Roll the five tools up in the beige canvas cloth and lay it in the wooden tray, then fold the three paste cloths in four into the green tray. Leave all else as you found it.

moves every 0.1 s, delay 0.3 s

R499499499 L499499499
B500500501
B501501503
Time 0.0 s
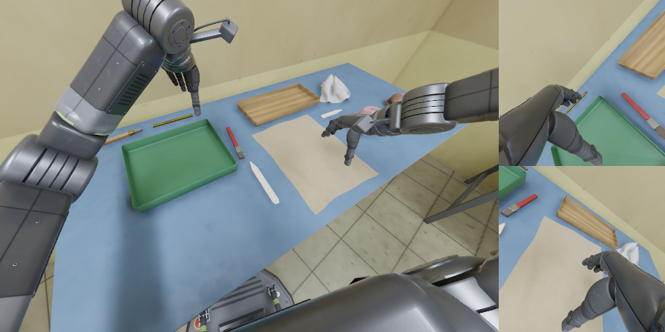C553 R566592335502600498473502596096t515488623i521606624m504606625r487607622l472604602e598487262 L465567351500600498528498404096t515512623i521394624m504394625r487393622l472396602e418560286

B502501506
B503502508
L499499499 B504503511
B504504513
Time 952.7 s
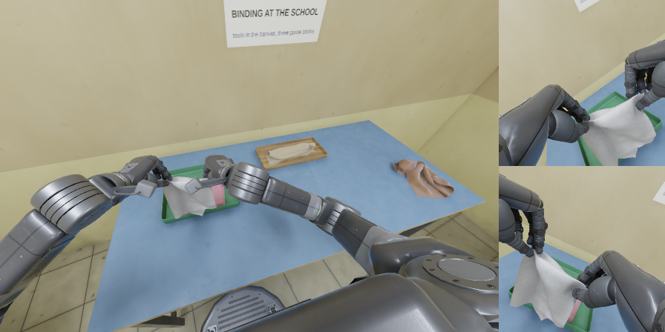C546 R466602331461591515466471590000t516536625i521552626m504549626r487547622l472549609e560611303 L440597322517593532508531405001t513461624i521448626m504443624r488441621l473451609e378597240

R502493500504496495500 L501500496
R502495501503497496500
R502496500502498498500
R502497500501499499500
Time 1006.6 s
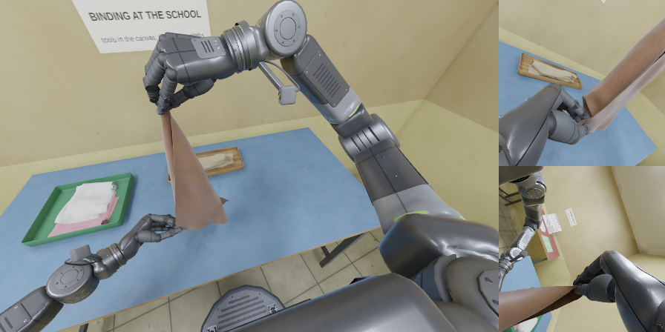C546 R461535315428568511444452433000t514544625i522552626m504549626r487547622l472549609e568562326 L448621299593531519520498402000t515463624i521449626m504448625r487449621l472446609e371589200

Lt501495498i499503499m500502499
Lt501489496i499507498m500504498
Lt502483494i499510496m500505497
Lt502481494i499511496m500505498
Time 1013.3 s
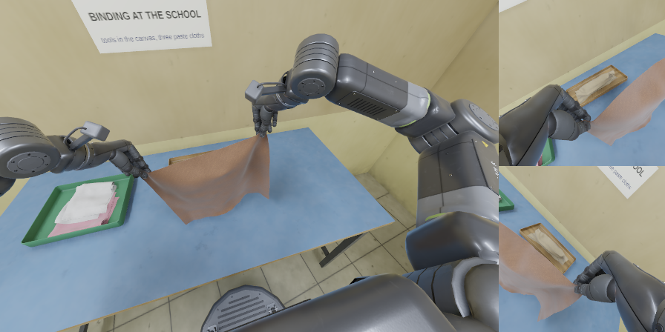C546 R507573348497600502455497589000t515544625i522552626m504549626r487547622l472549609e596550314 L427587323528596502518497402000t515461625i522450626m503453626r487453621l472451609e366563242

R504510503496509504500 L501488503499495507500
R502509501497507503500 L501490501499497505500
hold
L499497499
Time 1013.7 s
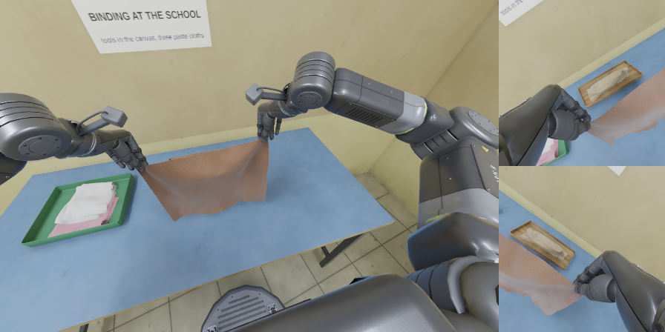C546 R509578349490599496468500595000t515544625i522552626m504549626r487547622l472549609e598552313 L427582325517599502525498403000t515461625i522450626m503453626r487453621l472451609e368560248

hold
R500499499
hold
hold
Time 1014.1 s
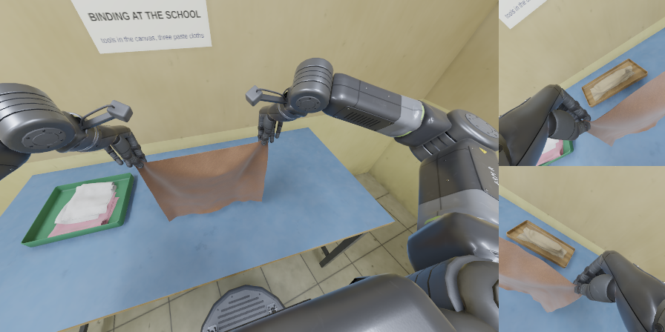C546 R509580350488599495472502596000t515544625i522552626m504549626r487547622l472549609e598553312 L427580325514599502527498404000t515461625i522450626m503453626r487453621l472451609e369558251

hold
hold
hold
L500499498
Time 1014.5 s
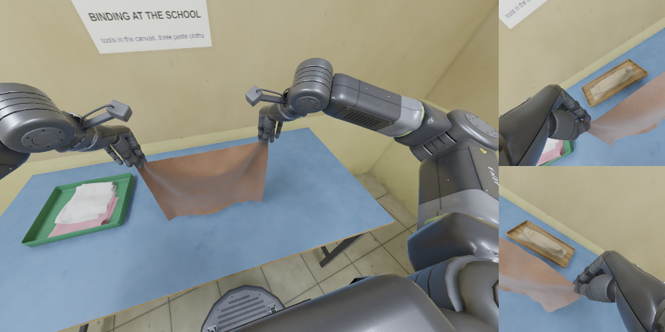C546 R509580350488599495472502596000t515544625i522552626m504549626r487547622l472549609e598553312 L427580325514599502527498404000t515461625i522450626m503453626r487453621l472451609e369558251

R499498498
L500499498
hold
hold
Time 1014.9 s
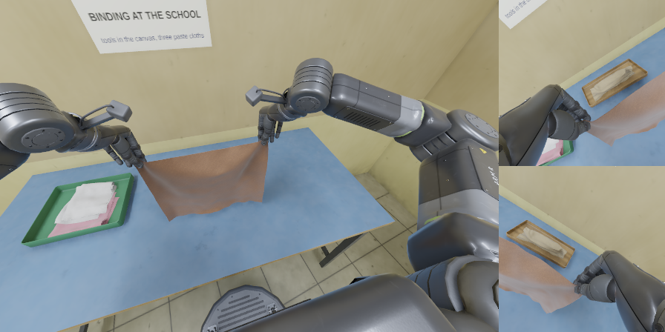C546 R509580350488599495472502596000t515544625i522552626m504549626r487547622l472549609e598553312 L427580325514599502527498404000t515461625i522450626m503453626r487453621l472451609e369558251

hold
hold
hold
hold
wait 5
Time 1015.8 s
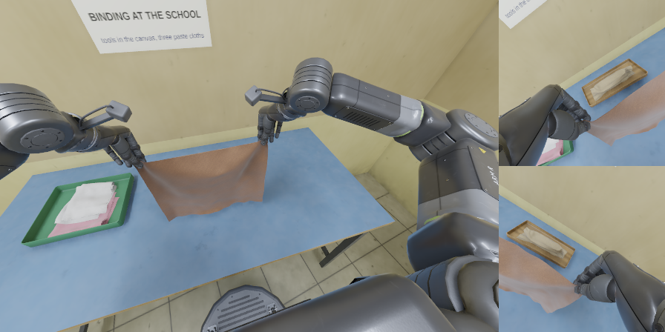C546 R509580350488599495472502596000t515544625i522552626m504549626r487547622l472549609e598553313 L427580325514599502527498404000t515461625i522450626m503453626r487453621l472451609e369558251

hold
B500502497
B499509489
R500499499 B497519477
B496530464
B496539452
B495548442
B495554433
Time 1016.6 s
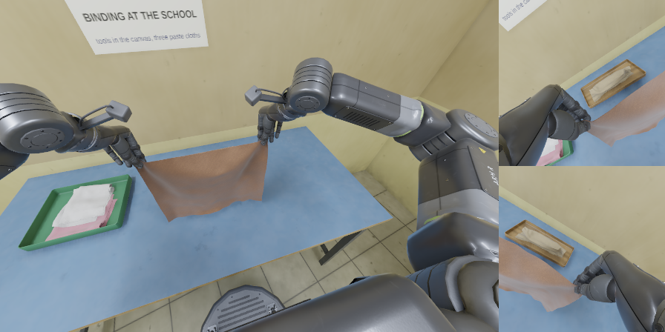C546 R508580349488599495472502596000t515544625i522552626m504549626r487547622l472549609e596553309 L426580324513599502527498404000t515461625i522450626m503453626r487453621l472451609e366558251

B495561426
B495564421
B495566419
B495567417
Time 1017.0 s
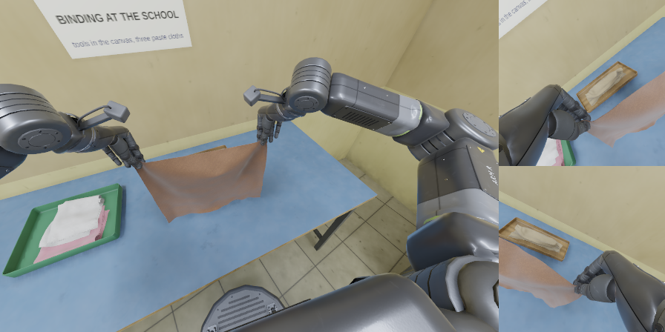C546 R508580350488599495472501596000t515544625i522552626m504549626r487547622l472549609e596553309 L426580325514599502527498404000t515461625i522450626m503453626r487453621l472451609e366558253

B495565420
B495563423
B495559428
B495552436
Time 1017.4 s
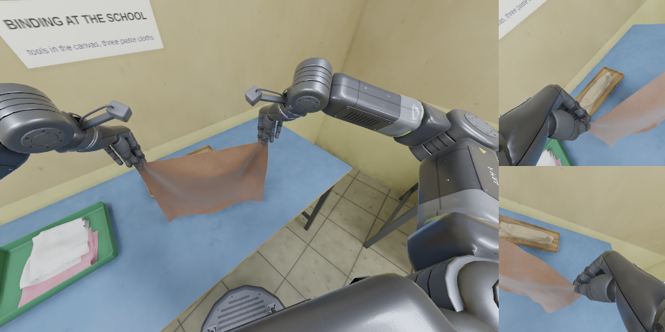C546 R509580350488599495472501596000t515544625i522552626m504549626r487547622l472549609e598553313 L427580325514599502527498404000t515461625i522450626m503453626r487453621l472451609e369558252

B496544445
B496536455
B497526468
B498516481
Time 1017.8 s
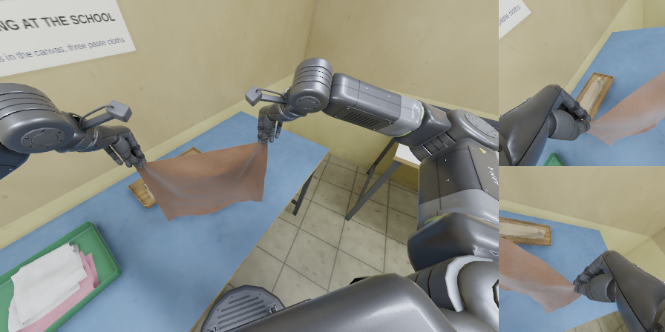C546 R509580350488599495472501596000t515544625i522552626m504549626r487547622l472549609e599553311 L427580325514599502527498404000t514461625i522450626m503453626r487453621l472451609e369558254

hold
hold
hold
hold
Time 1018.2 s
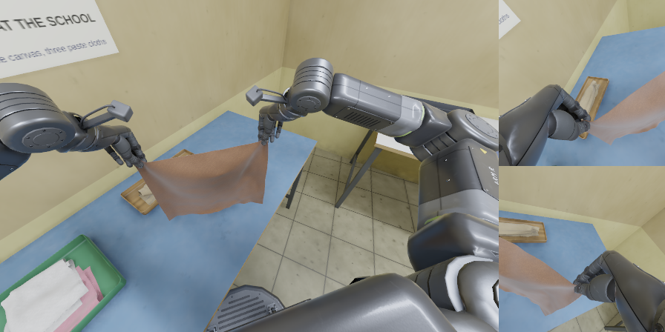C546 R509580350488599495472501596000t515544625i522552626m504549626r487547622l472549609e600553313 L427581325514599502527498404000t514461625i522450625m503453626r487453621l472451609e371558252

hold
hold
hold
hold
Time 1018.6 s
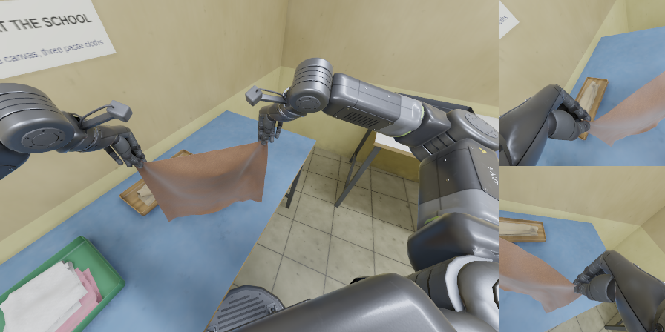C546 R509580350488599495472502596000t515544625i522552626m504549626r487547622l472549609e597553312 L427580325514599502527498404000t514461625i522450625m503453626r487453621l472451609e369558251

hold
hold
hold
hold
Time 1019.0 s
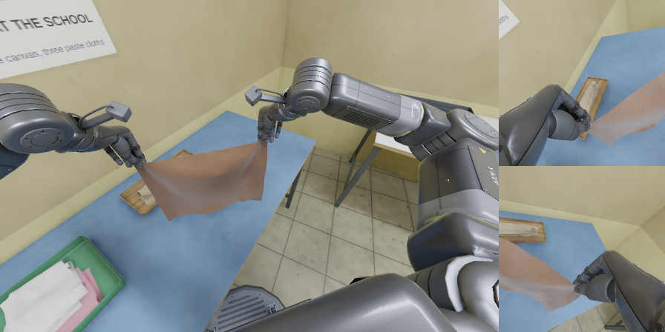C546 R509580350488599495472501596000t515544625i522552626m504549626r487547622l472549609e598553313 L427580325514599502527498404000t514461625i522450625m503453626r487453621l472451609e370558251

hold
hold
hold
hold
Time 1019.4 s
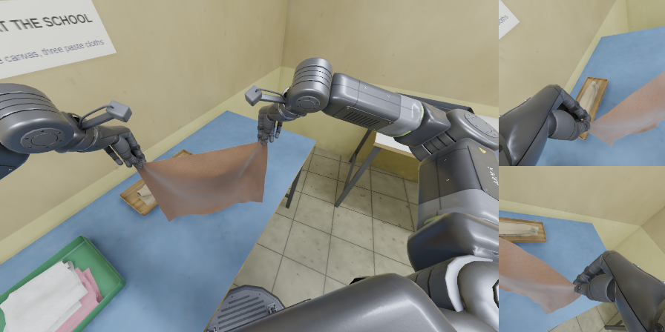C546 R509580350488599495472502596000t515544625i522552626m504549626r487547622l472549609e598553312 L427580325514599502527498404000t514461625i522450625m503453626r487453621l472451609e369558251

hold
hold
R501499497 L501499497
R501499495 L501500495
R502499493 L501500492
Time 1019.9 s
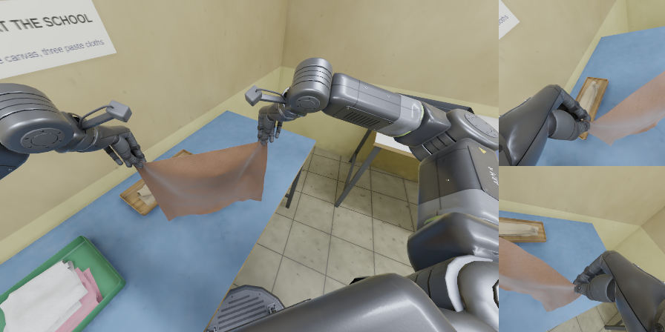C546 R509580350488599495472502596000t515544625i522552626m504549626r487547622l472549609e598553312 L427580325514599502527498404000t514461625i522450625m503453626r487453621l472451609e369558251

R502499492 L501501490
R502500491 L501501489
R501501490 L501503488
R502502490 L501504488
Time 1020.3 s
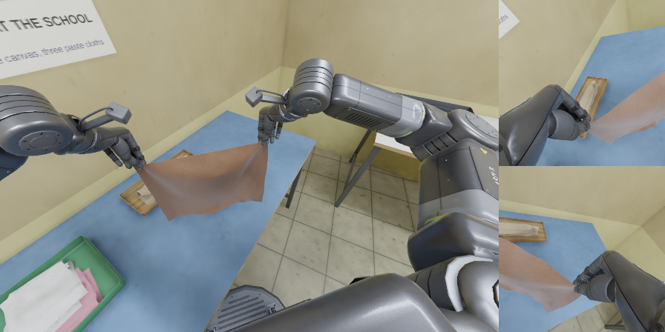C546 R509580348488599495472501596000t515544625i522552626m504549626r487547622l472549609e599553312 L427581323514599502527498404000t514461625i522450625m503453626r487453621l472451609e369558250

R502502490 L500504489
R502502491 L501504490
R502503492 L501504491
R502503493 L501505492
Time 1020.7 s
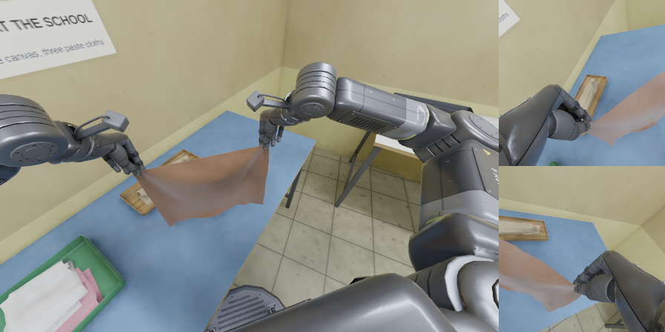C546 R510581345488599495472501596000t515544625i522552626m504549626r487547622l472549609e600553311 L427582319514599502527498404000t514461625i522450625m503453626r487453621l472451609e368559247

R502504494 L500505493
R501504495 L500505494
R500504496 L500506495
R500504498 L500506496
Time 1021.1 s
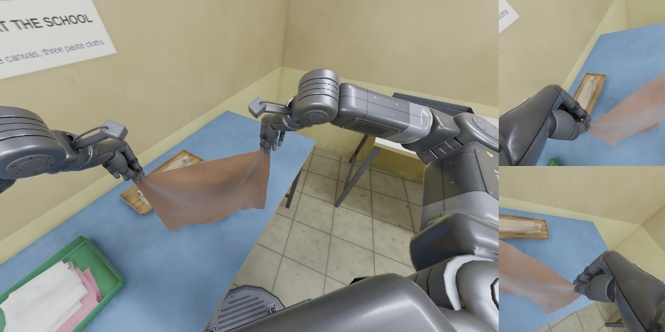C546 R510582342488599495472501596000t515544625i522552626m504549626r487547622l472549609e601554310 L427584316514599502527498404000t514461625i522450625m503453626r487453621l472451609e367560245

R501505499 L500506498
R501506499 L501506499501500500500
R501507499 L501507499
R500508499 L501508498
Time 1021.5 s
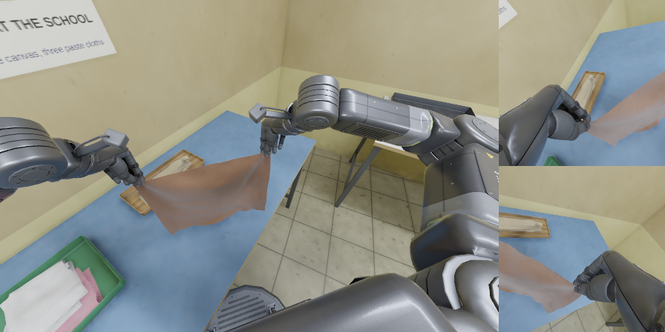C546 R510584341488599495472502596000t515544625i522552626m504549626r487547622l472549609e601555310 L427587314514599502527498404000t514461625i522450625m503453626r487453621l472451609e366561243

R500509499 L500508498
R500510499 L500509499
R501510499 L500509500
R501510500 L500510501
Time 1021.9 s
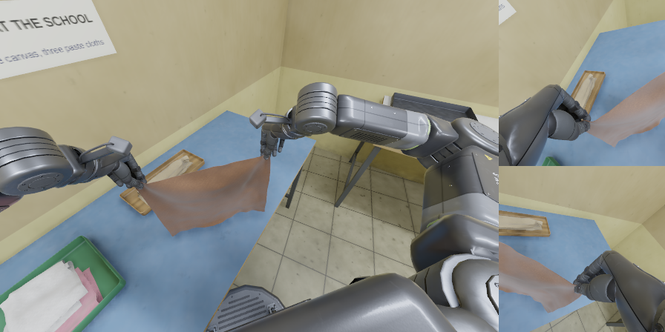C546 R511587341488599495472502596000t515544625i522552626m504549626r487547622l472549609e602556310 L427590314514599503527499404000t514461625i522450625m503453626r487453621l472451609e366562242

R500510502499500499500 L499510502499500500500
R498511506 L498511506498500499500
R497511511498500499500 L497510510498500499500
R496511515498500500500 L496511515498500499500
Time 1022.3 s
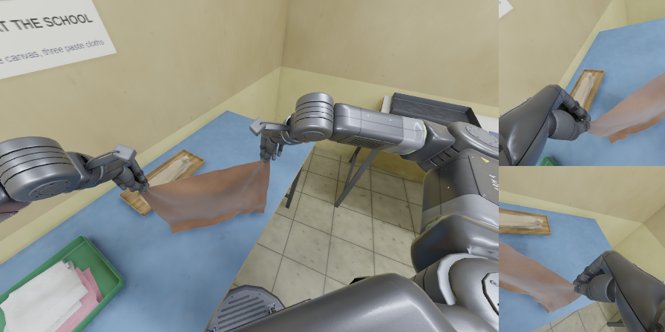C546 R511592341488599495472502596000t515544625i522552626m504549626r487547622l472549609e602558309 L427594315514599503527499404000t514461625i522450625m503453626r487453621l472451609e366565242

R495510517497500500500 L495511517498500500500
R495510518498501499500 L494511518497500500500
R494510517498501499500e491500507 L495511518497500499500
R495511516497500499500e491501506 L495511517497499499500e504502510
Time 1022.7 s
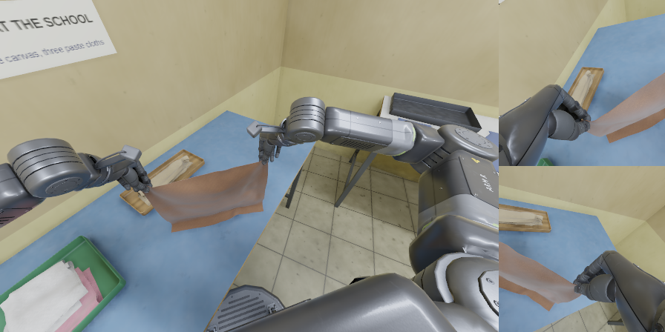C546 R509597346489599492472505596000t515544625i522552626m504549626r487547622l472549609e600561311 L426599319515599499527495404000t514461625i522450625m503453626r487453621l472451609e367567244

R495511516497500500500 L496512516498500499500
R495512517497500500500 L495511517498500499500
R495513517498500499500 L495513517497500499500
R495513517498500499500 L495512517
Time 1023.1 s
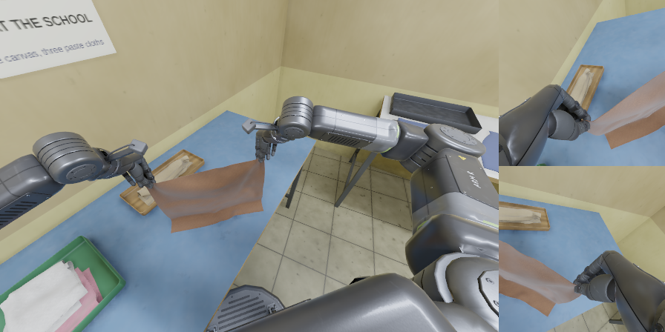C546 R507601353491599488472509596000t515544625i522552626m504549626r487547622l472549609e596561313 L424604326516599495527490404000t514461625i522450625m503453626r487453621l472451609e369568248

R496513516498500499500 L494512518498500500500
R496513516497500499500 L494512518498500500500
R496513517 L495512517497500499500
R495512519498500500500 L495512517
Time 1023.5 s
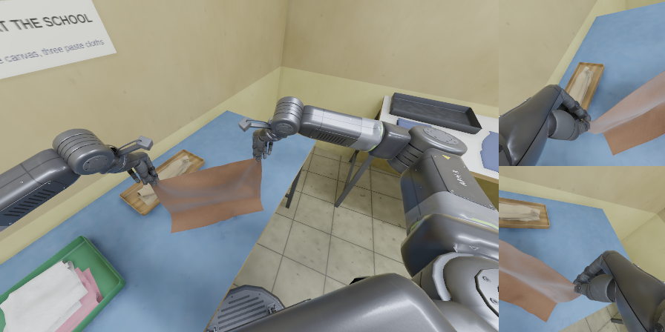C546 R505607360492598484473513595000t515544625i522552626m504549626r487547622l472549609e592564316 L422609333517598491527487405000t514461625i522450625m503453626r487453621l472451609e372570252

R495512519498501500500 L495512517498500499500
R495512518 L495513516
R495512516499500499500 L496513516499500500500
R496511516 L495512515499500500500
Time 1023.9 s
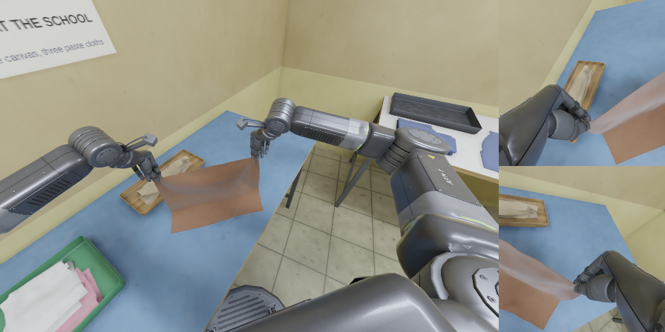C546 R504612367492598480473517595000t515544625i522552626m504549626r487547622l472549609e587566318 L420614340518598488527483405000t514461625i522450625m503453626r487453621l472451609e375572257

R496510516499500500500 L496512516
R497511516e487502505 L496512516
R496511515 L496512516
R496511515 L495511515
